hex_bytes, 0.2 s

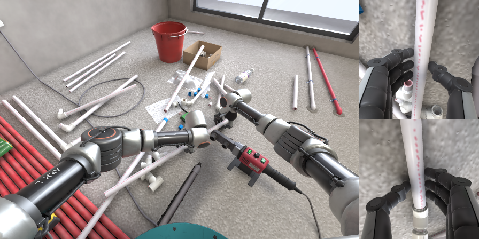R 245 728 624, -17 97 15, -57 -22 79, 22, tips 0 -23 145, 23 17 147, 0 17 147, -23 17 147. L 21 712 457, -18 97 14, 57 22 -79, 22, tips 0 24 146, 23 -17 147, 0 -17 147, -23 -16 147. Base. Head -5 48. Camera 758, 0 74 67, 100 0 0

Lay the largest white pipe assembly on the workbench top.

80E830726800800800F6D8008F778E8007827C680077C7C680077D7C67F07D072E800800800F6980070A77E80088B7C78008857C78008867C7800800800800800
